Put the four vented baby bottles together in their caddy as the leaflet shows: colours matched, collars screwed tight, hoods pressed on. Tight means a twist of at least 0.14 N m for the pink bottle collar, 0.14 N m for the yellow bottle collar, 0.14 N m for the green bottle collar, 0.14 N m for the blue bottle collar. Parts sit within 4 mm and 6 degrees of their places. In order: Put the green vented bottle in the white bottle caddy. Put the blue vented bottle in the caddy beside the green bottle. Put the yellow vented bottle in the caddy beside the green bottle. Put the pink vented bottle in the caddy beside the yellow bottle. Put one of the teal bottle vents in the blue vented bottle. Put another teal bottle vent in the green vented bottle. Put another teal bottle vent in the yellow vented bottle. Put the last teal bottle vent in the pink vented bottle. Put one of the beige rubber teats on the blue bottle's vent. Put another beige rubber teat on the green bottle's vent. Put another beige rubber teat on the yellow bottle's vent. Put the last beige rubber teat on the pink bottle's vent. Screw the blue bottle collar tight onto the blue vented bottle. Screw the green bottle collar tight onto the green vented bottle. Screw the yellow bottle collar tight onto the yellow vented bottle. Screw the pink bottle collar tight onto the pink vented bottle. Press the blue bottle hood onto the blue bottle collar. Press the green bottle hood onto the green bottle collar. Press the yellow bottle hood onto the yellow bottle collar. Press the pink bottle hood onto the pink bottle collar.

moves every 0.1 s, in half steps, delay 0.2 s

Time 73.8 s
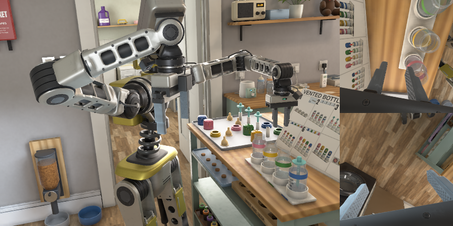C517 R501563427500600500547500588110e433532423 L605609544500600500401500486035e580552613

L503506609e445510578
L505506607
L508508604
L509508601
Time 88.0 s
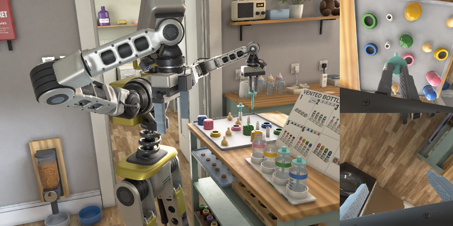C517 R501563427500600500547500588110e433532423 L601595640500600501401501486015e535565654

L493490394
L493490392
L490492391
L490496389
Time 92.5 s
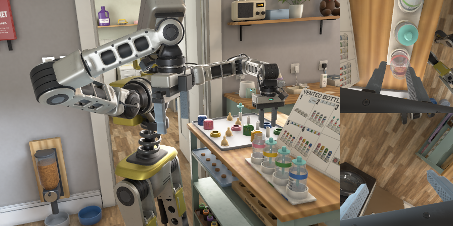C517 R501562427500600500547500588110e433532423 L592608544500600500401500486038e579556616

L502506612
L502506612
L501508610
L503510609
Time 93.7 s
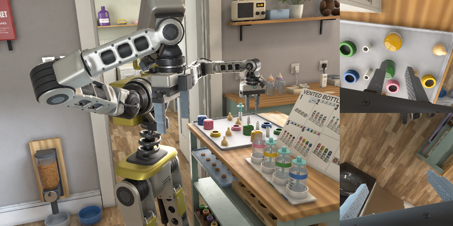C517 R501562427500600500547500588110e433532423 L594612616500600500401500486035e533564655

L504510613
L504508611e480502503
L502508613e486506502
L501506616e496502501
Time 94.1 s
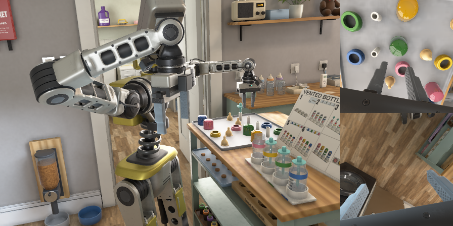C517 R501563427500600500547500588110e433532423 L595615640500600500401500486035e525564657

L499506616e502498499
L500506612e514500498
L503506609
L504506605
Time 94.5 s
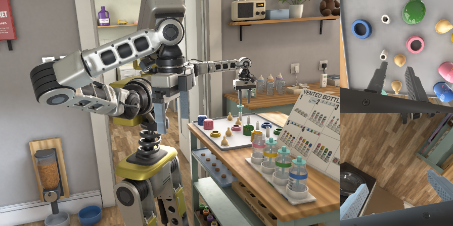C517 R501562427500600500547500588110e433532423 L595616665500600500401500486035e523565657

L504506590
L505506569
L504504538
L503502512
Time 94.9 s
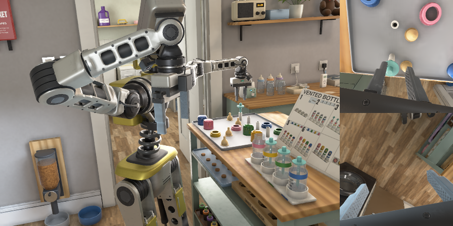C517 R501563427500600500547500588110e433532423 L595617685500600500401500486035e530564656

hold
hold
hold
hold
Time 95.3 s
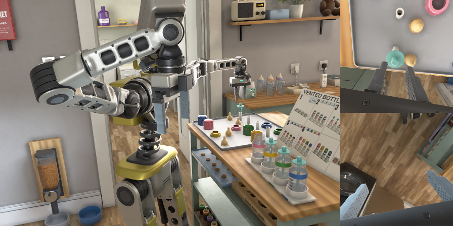C517 R501563427500600500547500588110e433532423 L595618692500600500401500486035e534563655

L502500499
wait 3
L502522499
L503540497
L504540499
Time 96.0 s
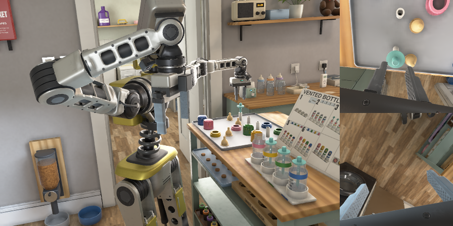C517 R501563427500600500547500588110e433532423 L596619692500600500401500486035e534563655

L502528501
L502514501
hold
hold
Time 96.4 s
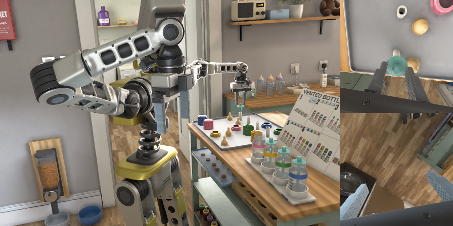C517 R501563427500600500547500588110e433532423 L596626692500600500401500486035e535564655

L500500500500500500466
hold
hold
hold
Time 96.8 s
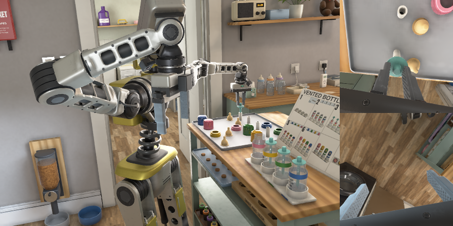C517 R501563427500600500547500588110e433532423 L597626692500600500401500486015e535564655

L500494500
L500470500
L500442500e496500501
L500418494e496498501
L500404479e497494503
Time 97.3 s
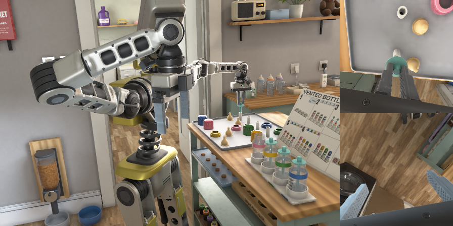C517 R501563427500600500547500588110e433532423 L597624692500600500401500486015e535564655

L497410453
L493426429
L492446411
Re500502500 L492460396e467486507
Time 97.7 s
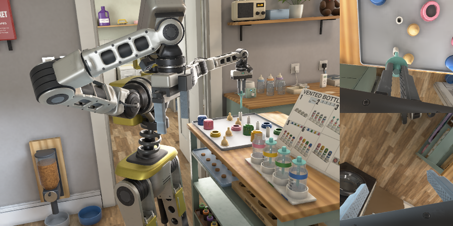C517 R501563427500600500547500588110e433532423 L597605687500600500401500486015e533563655

L490470391e468472505
L488478391e474464503
L488482391e484462500
L490484391e491464498
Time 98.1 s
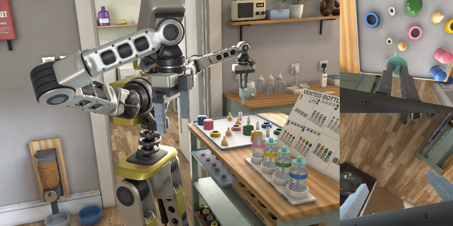C517 R501563427500600500547500588110e433532423 L595596669500600501401501486015e526560657

L490486391e499466496
L492490390
L492492390
L490494391
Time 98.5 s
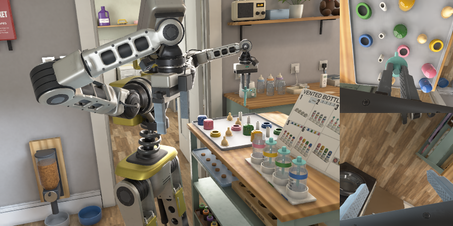C517 R501563427500600500547500588110e433532423 L593591644500600501401501486015e523552657

L488498391
L490500389
L494498390
L499496390
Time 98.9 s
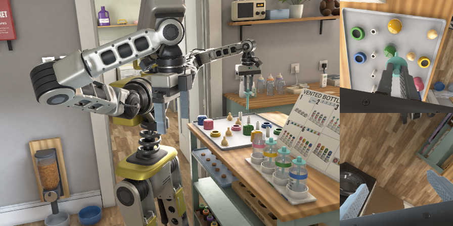C517 R501563427500600500547500588110e433532423 L590590620500600501401500486015e530553655

L497498393
L493500392
L489498393e590532444
Re500498500 L491496393e588524434
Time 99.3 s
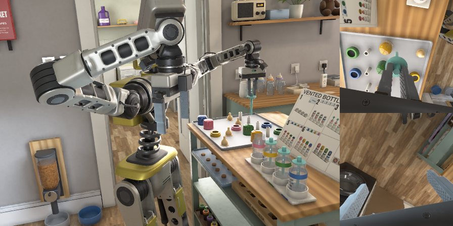C517 R501563427500600500547500588110e433532423 L589589597500600501401500486015e547558650

L493496392e584514427
L495496391e578500420
Re498500501 L496498389e566482417
L497502393e554472419
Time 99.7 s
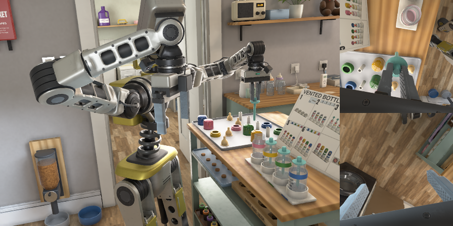C517 R501563427500600500547500588110e433532423 L587589573500600501401500486015e566564635

L497514416e535474440
L497524445e518486468
L499520473e507496488
hold
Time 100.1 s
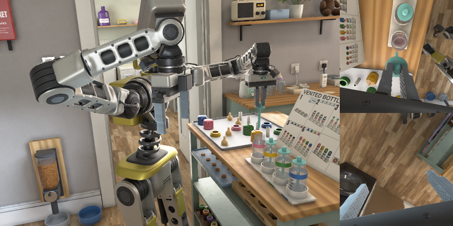C517 R501563427500600500547500588110e433532423 L587590551500600501401500486015e578559618

hold
hold
hold
hold
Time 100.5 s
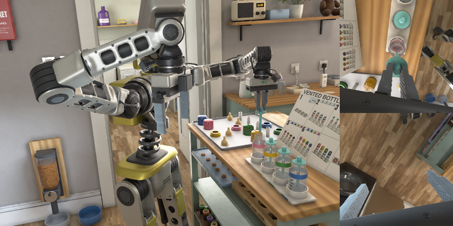C517 R501563427500600500547500588110e433532423 L586592548500600500401500486015e579558616

L498500501
hold
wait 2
L501528502
L501560504
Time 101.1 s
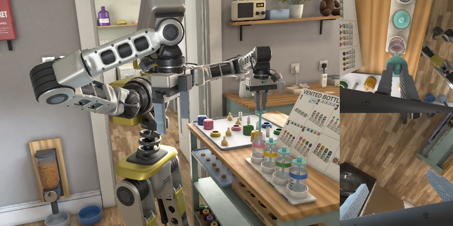C517 R501563427500600500547500588110e433532423 L586592548500600500401500486015e579558617

L501582504
L501586502
L498572501
L498554501
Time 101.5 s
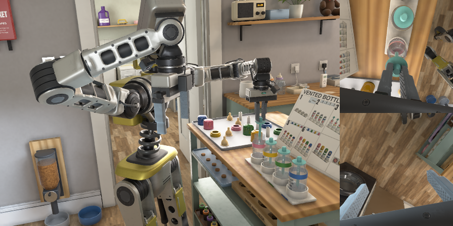C517 R501563427500600500547500588110e433532423 L586606549500600501401500486015e578563618

L498538501
L500526500
L500514500
hold
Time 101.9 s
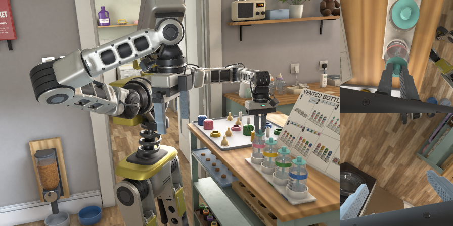C517 R501563427500600500547500588110e433532423 L586617549500600501401500486015e577567620

hold
hold
L501504502500500500518
hold
L500502500
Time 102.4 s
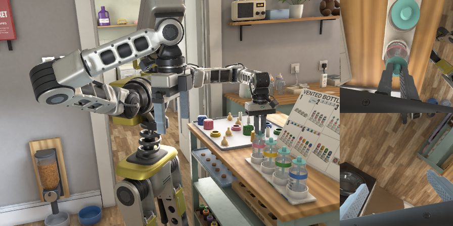C517 R501563427500600500547500588110e433532423 L586617549500600500401500486015e577568620

hold
L498484501
L495458505
L496452522496504501500
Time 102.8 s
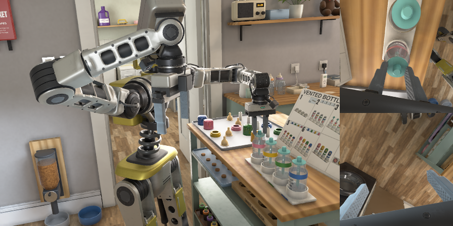C517 R501563427500600500547500588110e433532423 L586618549500600500401500486033e577568620

L501474548488514501500
L498502569480522501505
L491524579477524500500
L481536582477526500497
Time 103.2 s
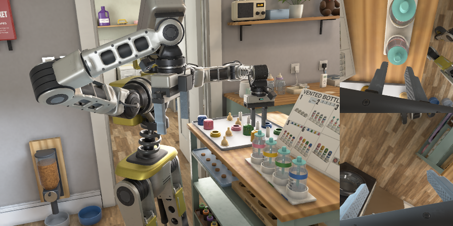C517 R501563427500600500547500588110e433532423 L586610554500600496400500490033e573565627

L472538580477526500500
L466536578478526502500
L463534577478526502500e392470551
L456534574478526504500e395476540
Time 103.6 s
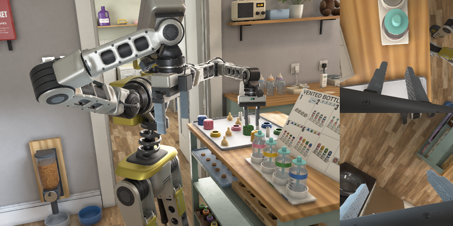C517 R501563427500600500547500588110e433532423 L582617571497598479400499509035e551562647

L448534573477526506500e404478527
L439536571477526508500e414480518
L433536564479526508500
L438532554481524507500
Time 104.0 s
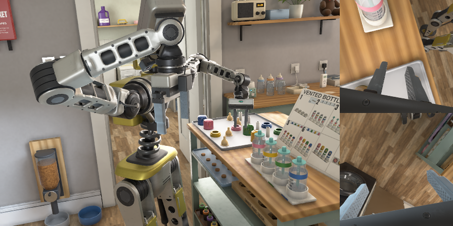C517 R501563427500600500547500588110e433532423 L572624587489593464404499528035e529556656

L450528545485520506500
L467520530490514503500
L485508513
hold
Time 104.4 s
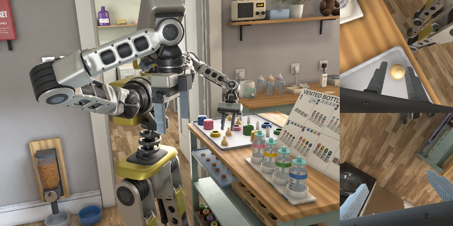C517 R501563427500600500547500588110e433532423 L560631599477586454410500544035e516553658

L500500500
hold
L500512500
L500534500
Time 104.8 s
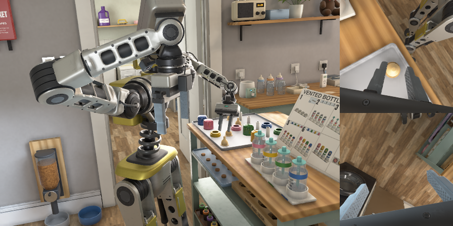C517 R501563427500600500547500588110e433532423 L558633601476585453411500546035e515552658

L502544499
L502540499
L502526499
L500510500500500500500
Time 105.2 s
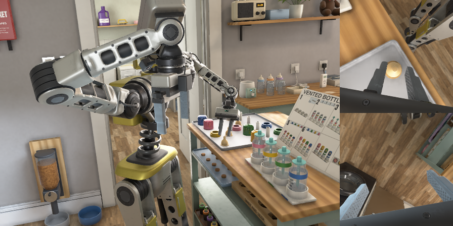C517 R501563427500600500547500588110e433532423 L558639601476585453411500546035e518553658

hold
hold
L500500500500500500466
hold
hold
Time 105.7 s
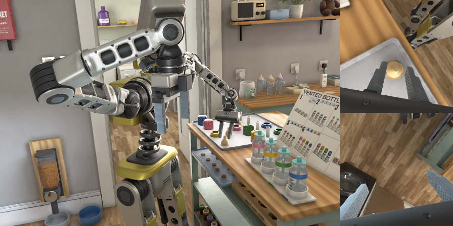C517 R501563427500600500547500588110e433532423 L558642601476585453411500546035e520554657

hold
L500494500
L500468500e476498503
L499440502e459492503
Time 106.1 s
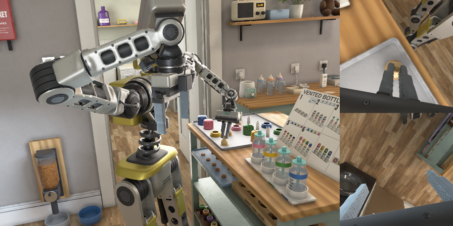C517 R501563427500600500547500588110e433532423 L558642601476585453411500546011e520554657

L501414504e456490500
L505400503e460490499
L502394499e464492498
L502392491e475494499
